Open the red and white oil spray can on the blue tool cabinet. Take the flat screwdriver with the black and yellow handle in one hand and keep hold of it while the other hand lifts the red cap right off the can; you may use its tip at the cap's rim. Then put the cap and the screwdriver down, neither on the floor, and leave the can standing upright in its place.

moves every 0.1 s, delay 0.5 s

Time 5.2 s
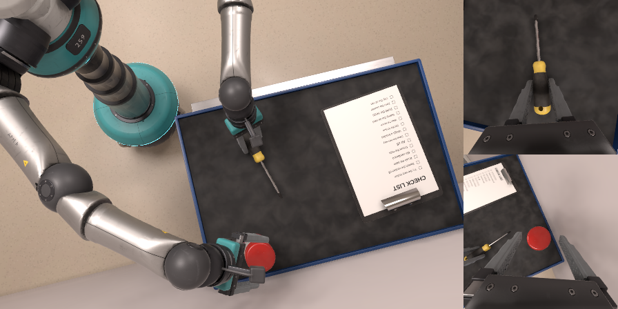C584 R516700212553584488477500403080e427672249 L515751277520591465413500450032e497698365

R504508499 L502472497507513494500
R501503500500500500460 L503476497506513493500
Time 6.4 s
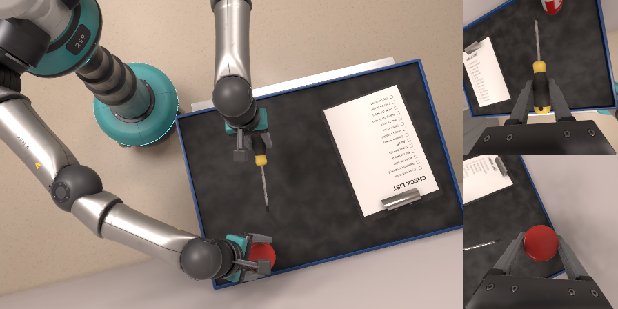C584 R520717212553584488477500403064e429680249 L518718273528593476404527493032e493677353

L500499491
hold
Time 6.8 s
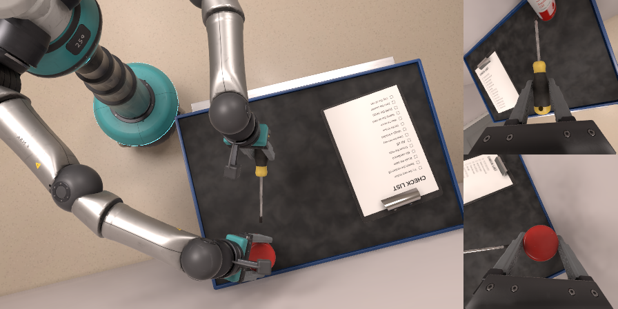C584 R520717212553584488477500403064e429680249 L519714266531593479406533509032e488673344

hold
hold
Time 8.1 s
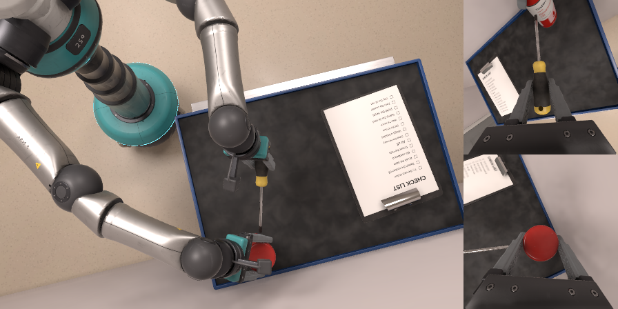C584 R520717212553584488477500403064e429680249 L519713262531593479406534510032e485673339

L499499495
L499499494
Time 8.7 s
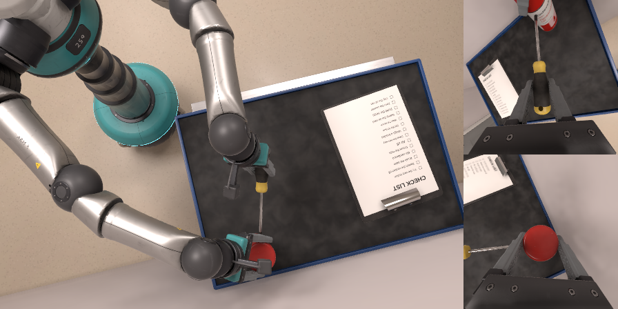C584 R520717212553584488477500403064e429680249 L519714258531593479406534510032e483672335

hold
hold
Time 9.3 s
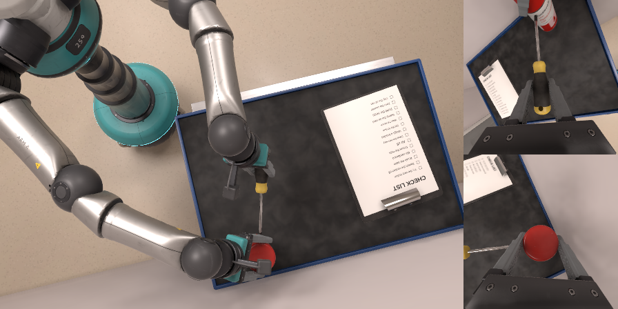C584 R520717212553584488477500403064e429680249 L518714258531593479406534510032e482672334

R500499506 L499501495
R500500507 L499502494
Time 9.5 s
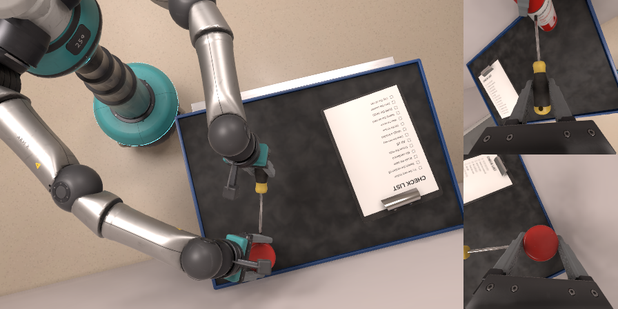C584 R520717212553584487477500403064e429680249 L519714258531593479406534510032e482672334

hold
hold
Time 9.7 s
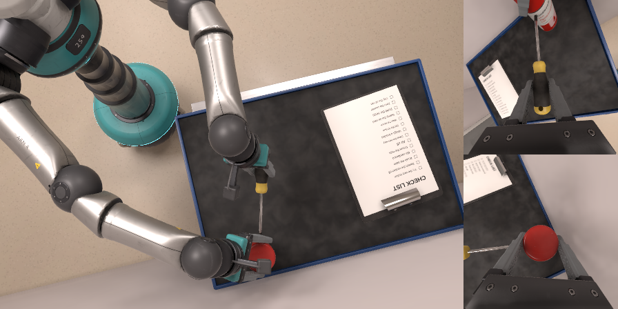C584 R520717212553584487477499403064e429680249 L519714258531593479406534510032e482672334

L499501494
hold
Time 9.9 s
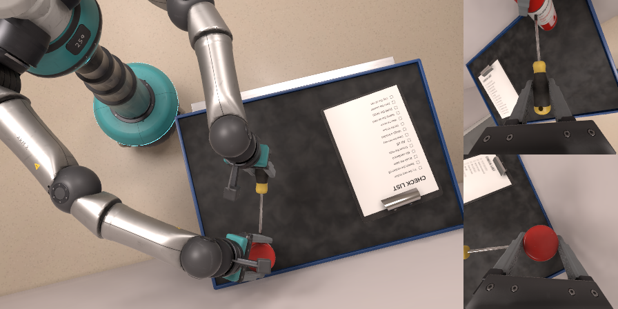C584 R520717212553584486476499403064e428680248 L519714258531593479406533510032e482672334

hold
R501498508 L499502494
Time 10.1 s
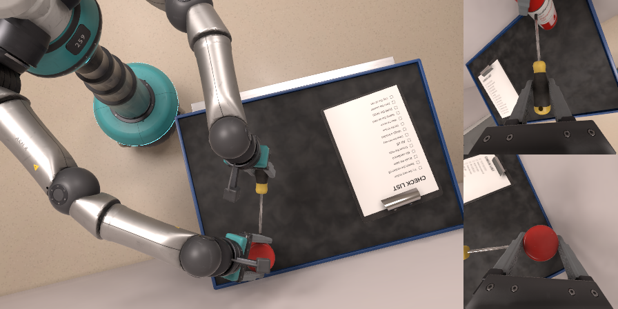C584 R519717212553584485476498403064e428680248 L519714258531593480406533510032e481672333

R501496508 L499502493
R501495509 L499503493
R502493510 L498502493
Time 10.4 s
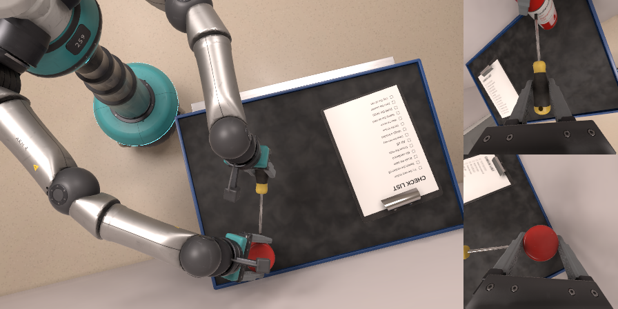C584 R519717212553584485476498403064e428680248 L519714258531593480406533510032e481672333

R502492512 L498502493
R502492512 L498502493
R503493513
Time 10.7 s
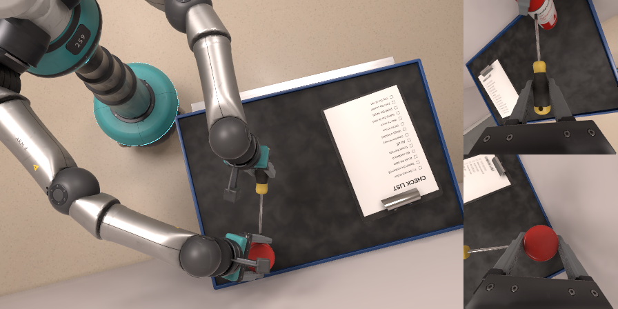C584 R519717211553584485476498403064e428680248 L519714258531593480406533510032e481672333

R503494513
L497502493
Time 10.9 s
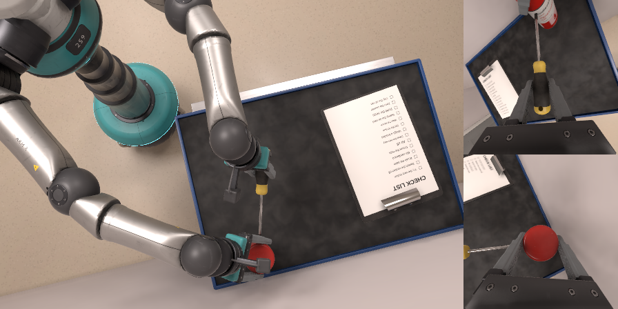C584 R519717211552584484476497403064e428680248 L519714257531593480406533511032e481672332

hold
hold
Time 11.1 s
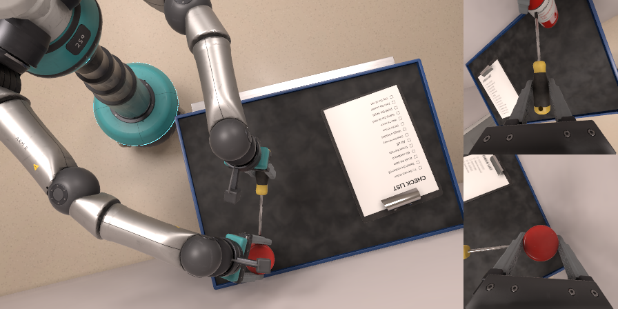C584 R519716211552584483475496403064e428680248 L519714257531593480406533510032e480673332

L497503492
R503494514 L497503491
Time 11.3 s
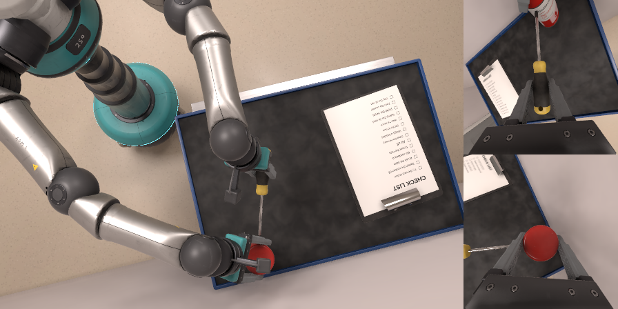C584 R519715211552584483475496403064e428679248 L519714257531593480406534510032e480673332

R503493514 L496503491
R503493515 L496503490
R504493516 L496503490
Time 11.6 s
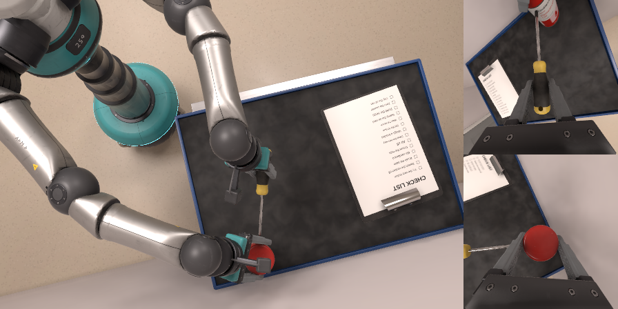C584 R519715211552584483475496403064e428679248 L519714257531593481406534510032e480673332

R504493517 L496503490
hold
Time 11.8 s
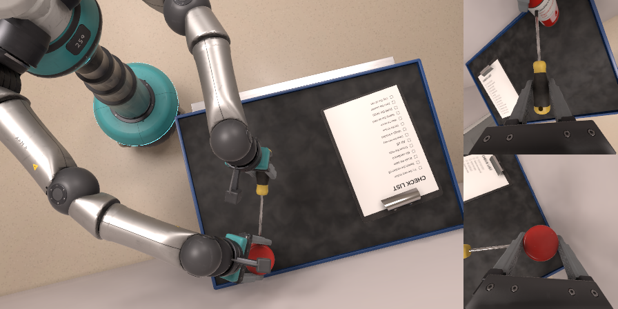C584 R519715211552584483475495403064e428679248 L519715257531593481406534510032e480673332

hold
L495502490
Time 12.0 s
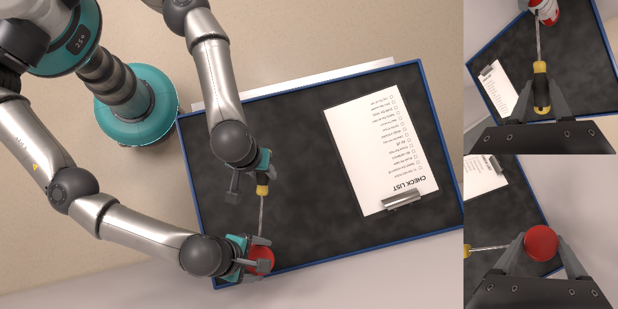C584 R519715210551584483475495403064e428679248 L519715257531593481406534509032e480673331

hold
hold
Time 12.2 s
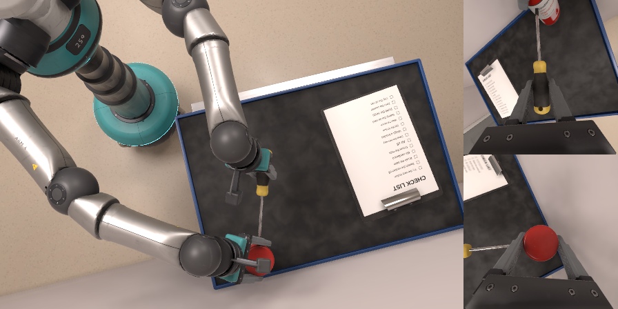C584 R519715210551584482475494403064e428679248 L520715257532593481406534509032e479673331

L495498489499503498500
L495493488501504496500
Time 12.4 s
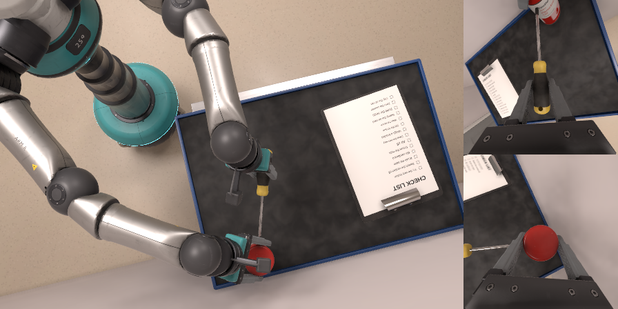C584 R519714210551584482475494403064e428679248 L520715257532593481406534509032e479673331

L494491487502505495500
L495491486502506494500
R505494517 L496491487502506494500
L495492487502506495500
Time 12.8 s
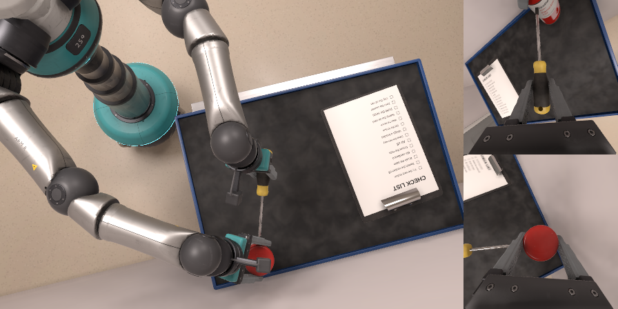C584 R519714210551584482475494403064e428679248 L520715257532593482406534510032e479673330

L496496489
hold
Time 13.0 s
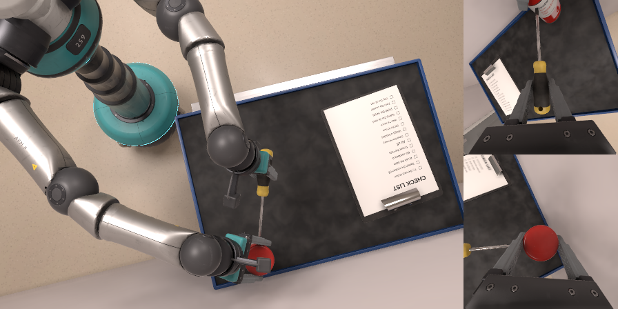C584 R519714210551584482475494403064e428679248 L520713256535592485408537513032e477672328

hold
hold
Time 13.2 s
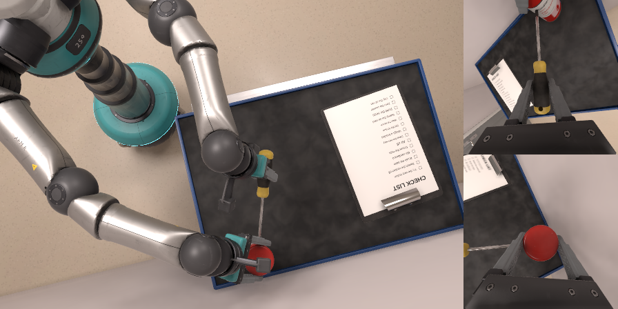C584 R519714210551584482475494403064e428679248 L520711256539591487410540517032e474670326

R500502497 L500498503
R500502494 L500496509
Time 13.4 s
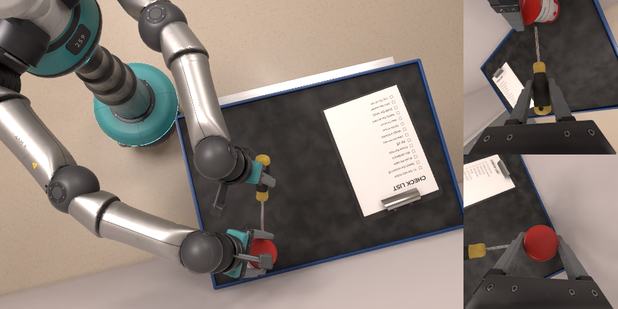C584 R520713214553584487477499403064e428678248 L518709253541590487412543521032e470670322

R501501494 L502496516
R501499496 L501496518
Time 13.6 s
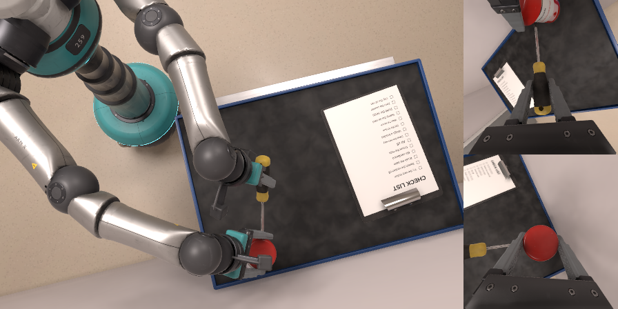C584 R520712214553584487477500403064e428678248 L519709253541590487412543521032e468670321

R500494498 L500495518
R499488499 L500495517
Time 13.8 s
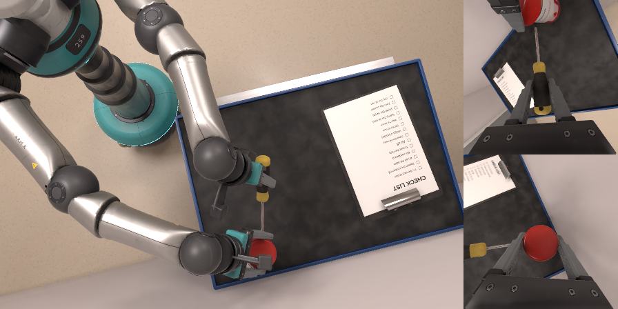C584 R520712214553584487477500403064e428678248 L518709253541590487412543521032e468670321

R500480500 L500496515
R500477501e515479524 L500497513
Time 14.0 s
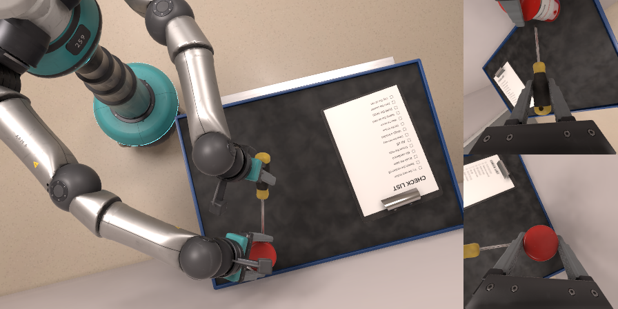C584 R520713213553584488477500403064e429678249 L519708255541590486412543521032e473669325

R499484501e511484519 L500498510
R499493500 L500498506
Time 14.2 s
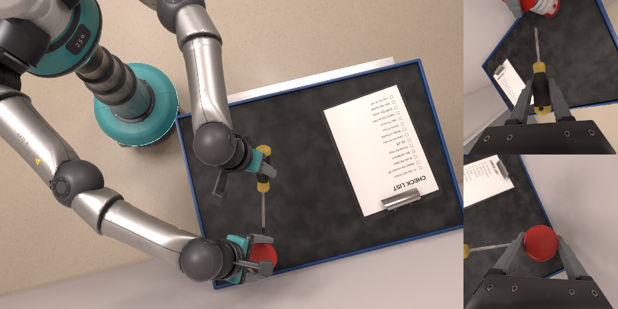C584 R520712212553584488477500403064e431677251 L519707259541590486412543521032e478668330

L500499502
hold
